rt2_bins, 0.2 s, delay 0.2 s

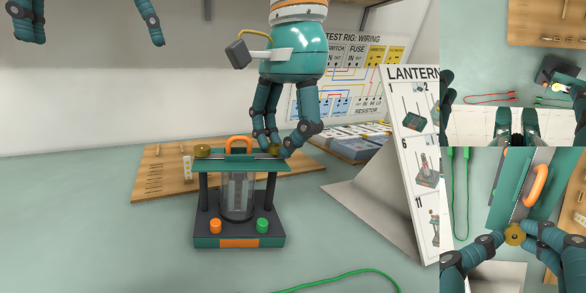R 403 -174 977, 0 0 -100, 99 13 0, 15, tips 0 -17 144, 12 16 146, -12 16 146. L 504 55 1123, 0 0 -100, 0 -100 0, 126, tips 0 75 145, 12 -74 147, -12 -74 147. Base. Head -16 24. Camera 197 -25 1079, 88 -25 -41, -27 -96 0

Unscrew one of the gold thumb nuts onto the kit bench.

0 129 127 129 128 128 220 254 128 128 128 128 128 128 128 128 128 128 128 128 128 128 128 0 128 128 128 128 128 128 128 128 128 128 128 128 128 128
